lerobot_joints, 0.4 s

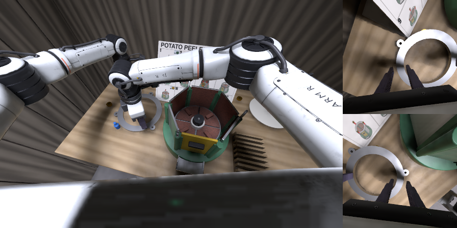R joints 89 -8 -101 75 -89 79 -24, 413 114 68, 2 0 -100, -95 -31 -2, 44. L joints 85 19 -96 51 90 -80 -39, 614 182 54, 1 1 -100, -95 -32 -2, 44. Torso joints 327. Base. Head -3 56. Camera 141 -4 524, 56 -3 -83, -5 -100 0
{"right_j1.pos": 89.4, "right_j2.pos": -8.3, "right_j3.pos": -101.5, "right_j4.pos": 75.2, "right_j5.pos": -88.7, "right_j6.pos": 78.7, "right_j7.pos": -24.4, "right_grip.pos": 35, "left_j1.pos": 84.6, "left_j2.pos": 18.6, "left_j3.pos": -96.1, "left_j4.pos": 50.6, "left_j5.pos": 90.2, "left_j6.pos": -80.2, "left_j7.pos": -39.3, "left_grip.pos": 35, "t1.pos": 326.8, "forward.pos": 0.0, "left.pos": 0.0, "turn_left.pos": 0.0, "pan.pos": -3.0, "tilt.pos": 56.0}

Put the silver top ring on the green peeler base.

{"right_j1.pos": 86.0, "right_j2.pos": -8.9, "right_j3.pos": -104.1, "right_j4.pos": 73.7, "right_j5.pos": -91.2, "right_j6.pos": 75.6, "right_j7.pos": -24.5, "right_grip.pos": 35, "left_j1.pos": 82.3, "left_j2.pos": 18.0, "left_j3.pos": -96.2, "left_j4.pos": 49.6, "left_j5.pos": 89.1, "left_j6.pos": -78.1, "left_j7.pos": -40.0, "left_grip.pos": 35, "t1.pos": 326.9, "forward.pos": 0.0, "left.pos": 0.0, "turn_left.pos": 0.0, "pan.pos": -2.9, "tilt.pos": 55.9}
